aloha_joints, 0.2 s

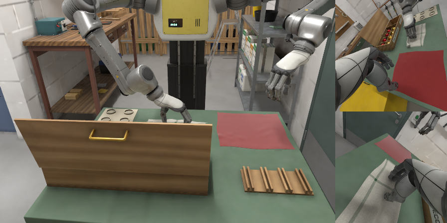R joints 87 38 -127 94 4 12 72, 552 -13 17, -2 3 -100, 0 100 3, 47, tips 13 19 134, 25 82 136, 6 82 136, -11 83 131. L joints 55 90 -68 122 92 -35 -9, 556 347 163, 0 0 -100, -62 78 0, 50, tips 13 -18 134, 25 -83 135, 6 -84 135, -11 -85 132. Torso joints 786. Base. Camera 1416 73 539, -88 -12 -47, -11 99 -3
[0.952, 1.563, -1.193, 2.132, 1.608, -0.619, -0.152, 0.48, 0.013, -0.018, 0.134, 0.025, -0.083, 0.135, 0.006, -0.084, 0.135, -0.011, -0.085, 0.132, 1.511, 0.660, -2.208, 1.638, 0.074, 0.208, 1.252, 0.45, 0.013, 0.019, 0.134, 0.025, 0.082, 0.136, 0.006, 0.082, 0.136, -0.011, 0.083, 0.131, 0.786, 0.000, 0.000, 0.000]

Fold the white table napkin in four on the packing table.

[0.953, 1.562, -1.192, 2.131, 1.609, -0.620, -0.153, 0.48, 0.013, -0.017, 0.134, 0.025, -0.083, 0.135, 0.006, -0.085, 0.135, -0.011, -0.084, 0.132, 1.502, 0.662, -2.202, 1.637, 0.072, 0.209, 1.246, 0.44, 0.013, 0.020, 0.134, 0.025, 0.080, 0.136, 0.006, 0.080, 0.136, -0.011, 0.081, 0.131, 0.785, 0.000, 0.000, 0.000]
